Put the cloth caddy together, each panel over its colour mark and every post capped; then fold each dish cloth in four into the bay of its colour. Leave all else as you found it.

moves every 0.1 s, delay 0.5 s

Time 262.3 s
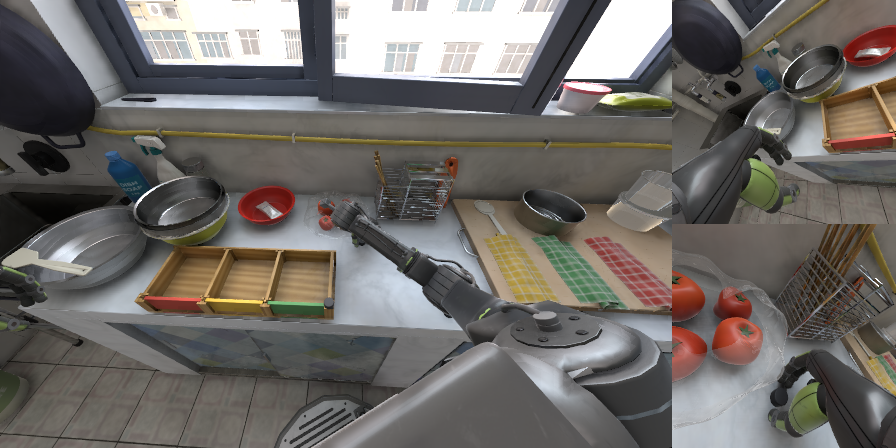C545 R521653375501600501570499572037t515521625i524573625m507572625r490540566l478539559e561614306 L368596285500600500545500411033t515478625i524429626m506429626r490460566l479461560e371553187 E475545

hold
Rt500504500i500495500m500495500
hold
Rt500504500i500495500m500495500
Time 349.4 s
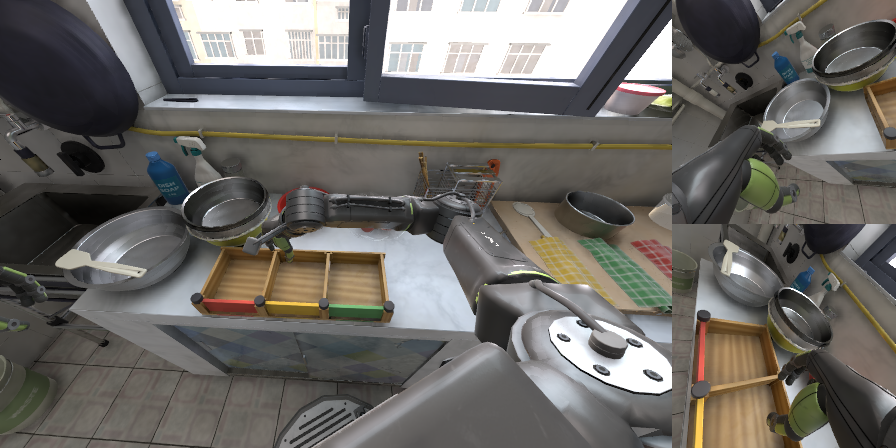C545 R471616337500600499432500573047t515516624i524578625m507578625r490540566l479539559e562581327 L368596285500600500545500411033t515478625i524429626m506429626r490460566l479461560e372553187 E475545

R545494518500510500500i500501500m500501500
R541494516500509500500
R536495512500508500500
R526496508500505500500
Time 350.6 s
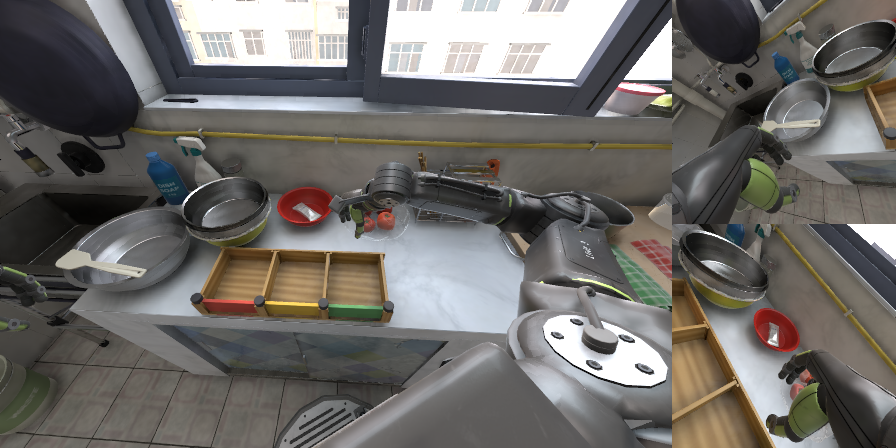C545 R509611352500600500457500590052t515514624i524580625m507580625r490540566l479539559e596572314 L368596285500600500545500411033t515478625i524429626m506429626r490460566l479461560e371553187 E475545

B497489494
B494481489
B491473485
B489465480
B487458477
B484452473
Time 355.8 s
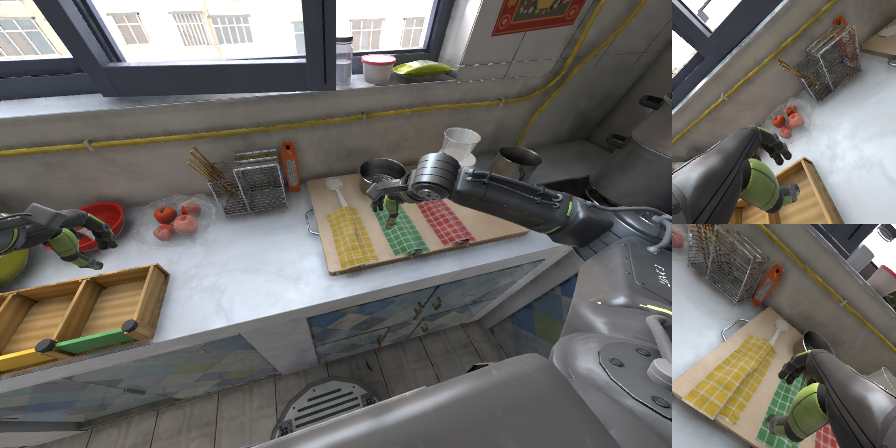C548 R530610351500600500468500595052t515514624i524580625m507580625r490540566l479539559e608571298 L385595309500600500524500403034t515478625i524429626m506429626r490460566l479461560e366552212 E485548

R489505515500487501500t500506499i500497500m500497500r500500499 L543508508500516500500e503497527
R489504515501487500500t500499500i500500501m500500501r500500501 L541508508500516500500e504496527
R489503516501488500500t500499500i500499500m500499500 L540507509501516499500e505497527
R489504515500488500500t500499500 L541507509500516499500i500499500
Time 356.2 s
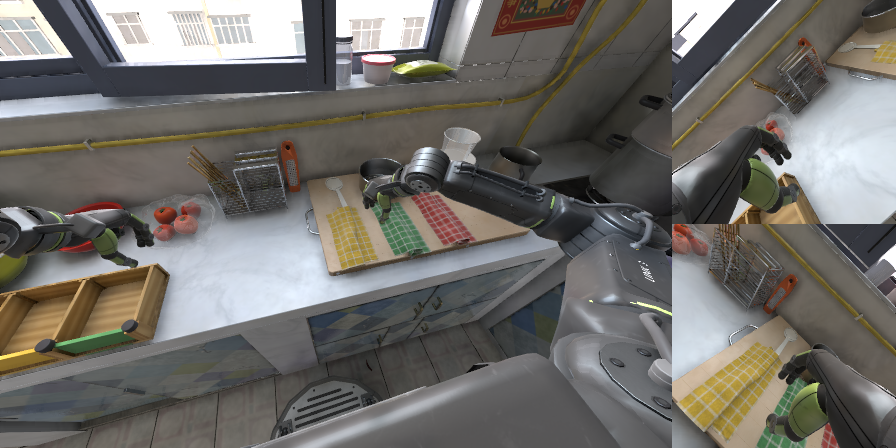C548 R525613357500600500453500588049t515515625i524578625m506579625r490540566l479539559e605573301 L402599312500600500502500400034t515478625i524429626m506429626r490460566l479461560e366551220 E485548

R489503515500488500500m500498500 L542507509500516500500
R489505515500488500500i500499500m500499500 L544508509500516500500m500499500
R489504515501488501500t500505500i500497500m500498500r500500499 L543508508500516500500
R489504515501488501500t500499500i500500501m500499500 L542507508501516499500e515500533
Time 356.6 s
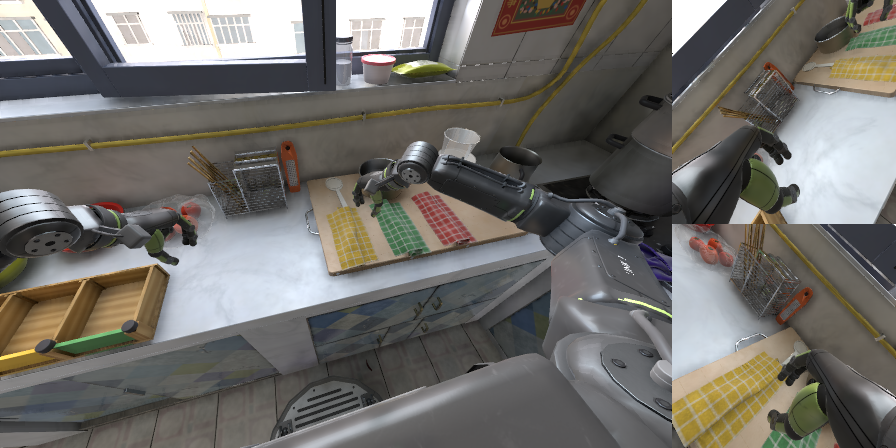C548 R520615364500600500437501578045t515518624i524577626m506578626r490540566l479539559e600574305 L420602316500600500478500403035t515479625i524429626m506428626r490460566l479461560e368550232 E485548

R488505514501488500500t500505500i500498500m500497500 L542507509501516499500
R488505513500487500500t500499500i500499500m500499500 L541508510500516500500t500501500
R488506511500487500500 L541511508500516500500
R487508509501488500500 L540513507501515499500
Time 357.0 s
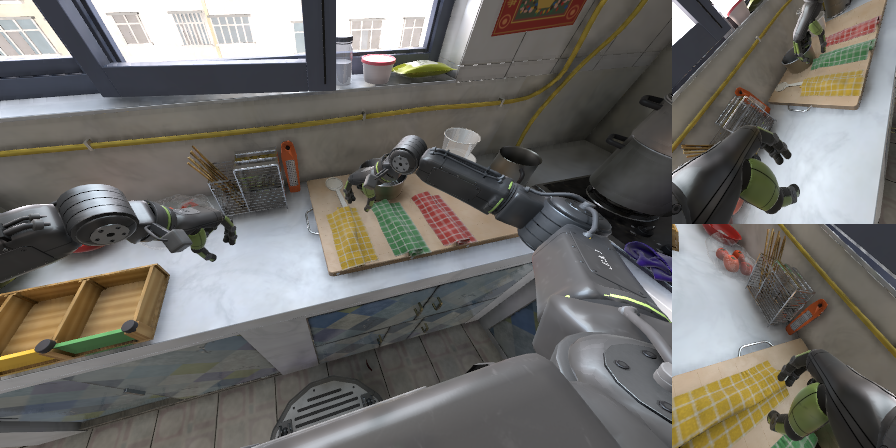C548 R515618371500600499424500565042t515519624i524575625m506576625r490540566l479539559e593576309 L438606321499600499455499411036t515479625i524428626m506427626r490460566l479461560e373551246 E485548

R486509506501488500500 L538515507501514499500
R486509504500488500500t500501500 L537516507500513500500e525508529
R487509504500488500500t500501500 L538518506500513500500e528509528
R487509504501488500500e477502507 L540518506501513500500
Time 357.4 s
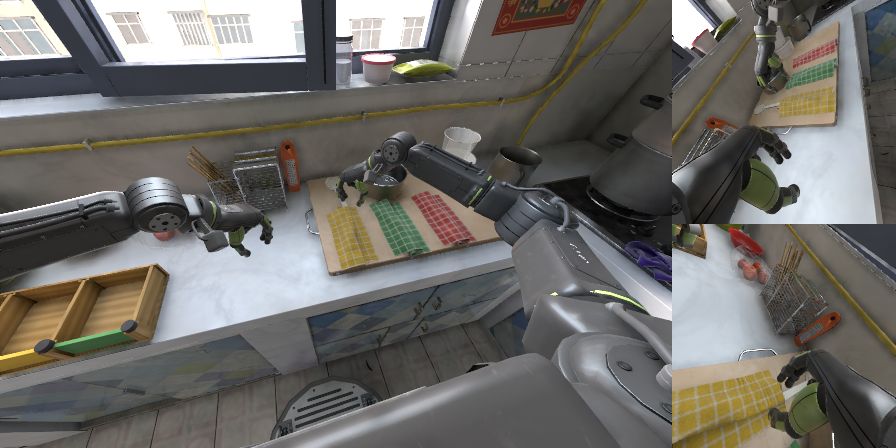C548 R509620377500600499413500549039t515520624i524573626m506574625r490540566l479539559e585577313 L456610325499600499435499424037t515479625i524428626m506427626r490460566l479461560e381552261 E485548

R487509504501487500500e474500507 L540519506501513500500
R486508505500487500500i500499500m500499500e470498507 L539517506500513499500
R486511504500488500500i500499500 L539518506500513499500
R486510504500488500500i500500499 L539516506501513499500
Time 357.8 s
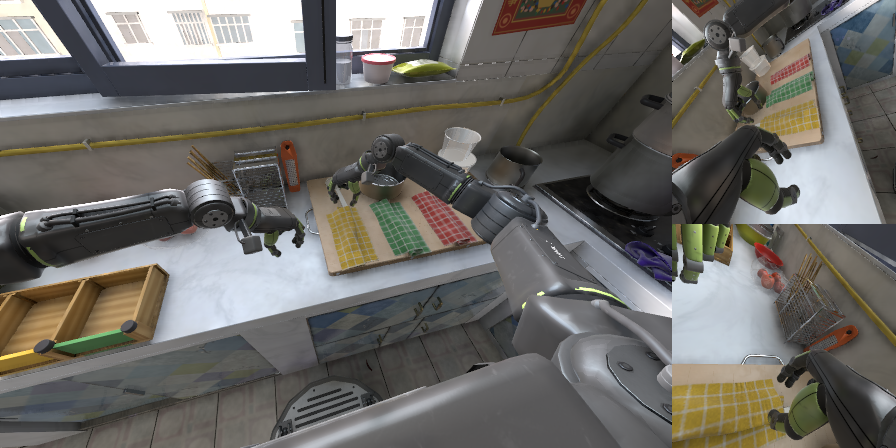C548 R504624379500600499406500533039t515520624i524573626m506574625r490540566l479539559e575579316 L473617329500600499421499439037t515479625i524428626m506427626r490460566l479461560e391555273 E485548

R488508504500489500500i500501500 L535515505501512500500
R490506503501491500500i500501500 L528513504501510500500
R493504501501494500500 L519509502501507500500
R495503499500496499500 L512505501500505499500
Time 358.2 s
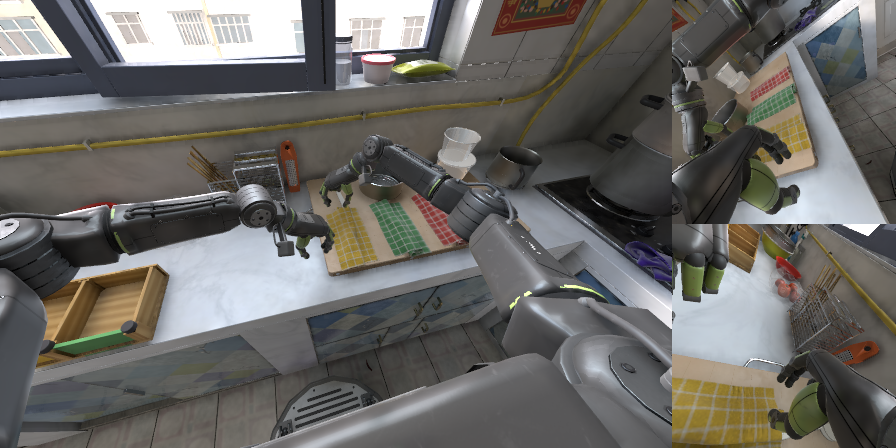C549 R498629382500600499401500514038t515520624i524573626m506573625r490540566l479539559e564579319 L490626332500600499410500456037t515479625i524428626m506427626r490460566l479461560e405562283 E485548

L506502500
R498499498501499500500 L501500499
R500498498
hold
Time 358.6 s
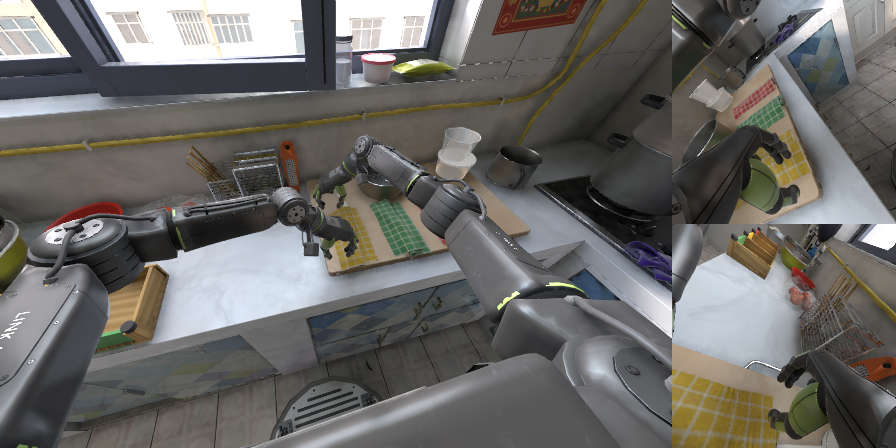C549 R493633383500600500400500500038t515520624i524574625m506573625r490540566l479539559e552578320 L503633334500600500404500471037t515479625i524428626m506427626r490460566l479461560e417569288 E485548

hold
hold
hold
L499499499
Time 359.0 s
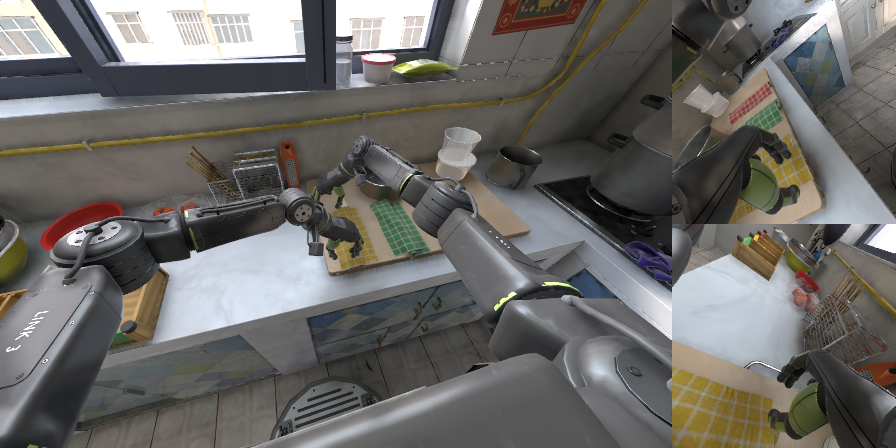C549 R493634383500600500400500498038t515520624i524574625m506573625r490540566l479539559e550578320 L504633335500600500404500472037t515479625i524428626m506427626r490460566l479461560e419570289 E485548

R499498498 L498499499
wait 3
R501500497500500498500 L500500499501500498500
R502503497500500495500 L501503500502500496500
R503506497500500492500 L502507501503500493500
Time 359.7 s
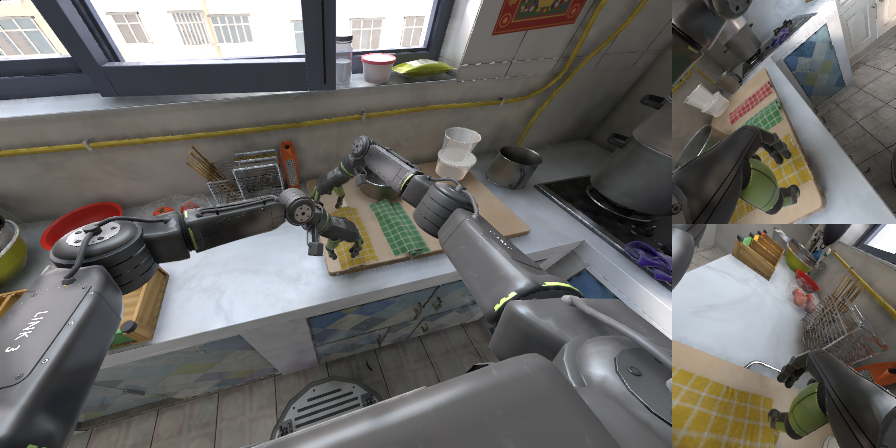C549 R493634384500600500400500499038t515520624i524574625m506573625r490540566l479539559e550578320 L504633335500600500404500472037t515479625i524428626m506427626r490460566l479461560e419570288 E485548

R504509496500500491500t500503500i500496500m500497500 L503509501503500491500t500498500i500502500m500501500
R504510495500500490500t500507499m500497499 L504510500503500490500t501493499i499504499m500504499r500500499l500499499
R504510495500500490500t500503500m500497500 L504510501503500489500t500498500i500502500m500501500r500500501l500499500
R504508496500500490500t501509498i500496499m500495499r500500499l500500499 L503510501503500489500t500493499i500504499m500504499r500500499l500500499
R504508497500500491500t500498501i500499500m500501501r500500501l500500501 L503509501503500491500t500501500i500499500m500501500r500500501l500500501
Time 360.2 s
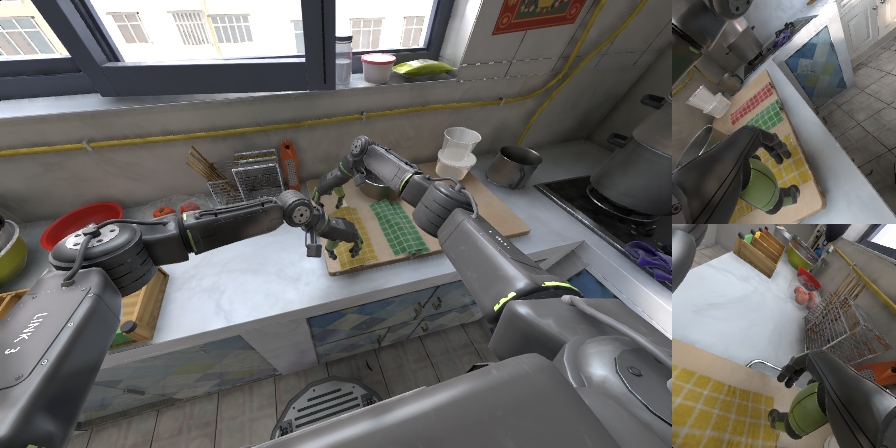C549 R493635383505600500400505499038t515520624i524574625m506573625r490540566l479539559e548577321 L504634335504600501404505472037t515479625i524428626m506427626r490460566l479461560e418573287 E485548

R503505497501500494500i500501500m500501500r500500501l500500501 L503506500502500494500i500499500
R501503497t499496501 L502504499501500496500
R501502498 L501503498m500499500
R500502498500500500500 L500503499
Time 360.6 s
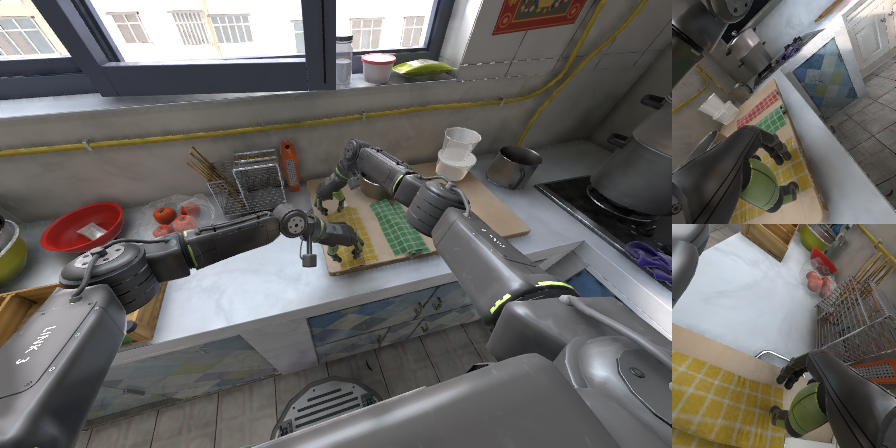C549 R496640382519598500402519499030t515525624i524570625m506570625r490540566l479539559e544576320 L507639336519598505406520473030t515475624i524430625m506429625r490460566l479461559e416583283 E485548

R500501498 L500502499
R500501498 L500502499
R500502498 L500502499
R501502498 L500502499
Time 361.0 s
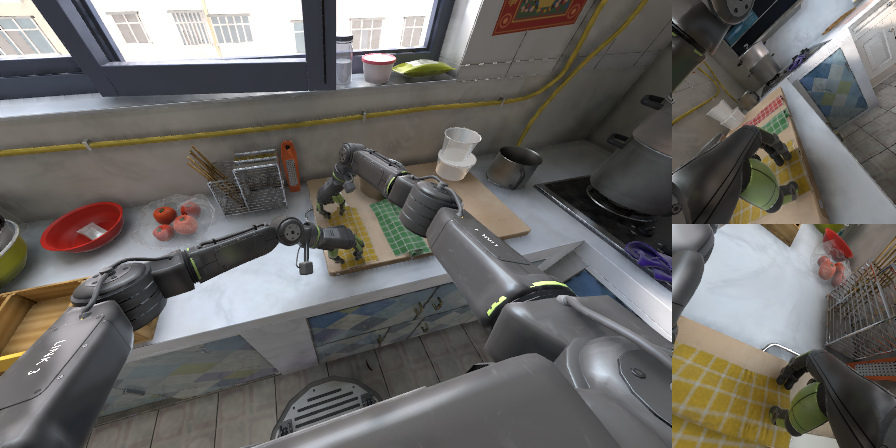C549 R498642382526596500404526499031t515524624i524570625m506570625r490540566l479539560e543577320 L508642337528596508408529474030t515476624i524430625m506431625r490460566l479461560e416589281 E485548

L500502498
R500501498 L500503498t499502501e501499501
Le501499501
R501500498 Ll500500499
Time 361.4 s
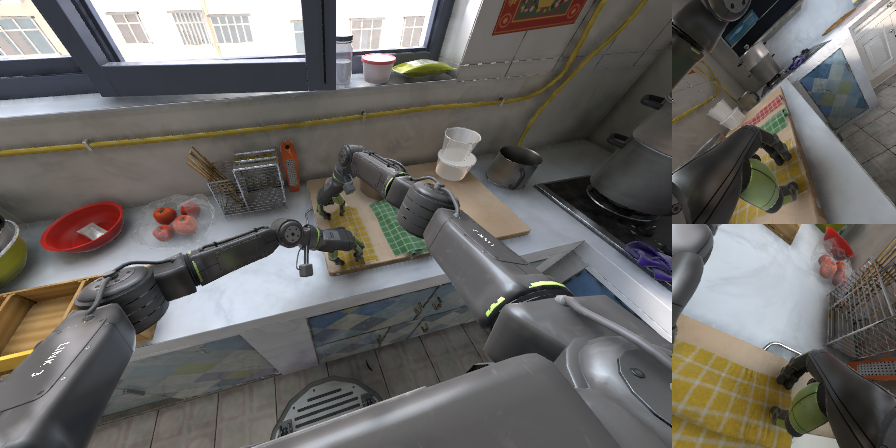C548 R498644382526596500404526499031t515524624i524570625m506570625r490540566l479539560e541577320 L508643337528596508408529473030t515476624i524430625m506430625r490460567l479461560e417589281 E485548

Ri500502501m500500501
Lt499504501
hold
R500501498i501502501
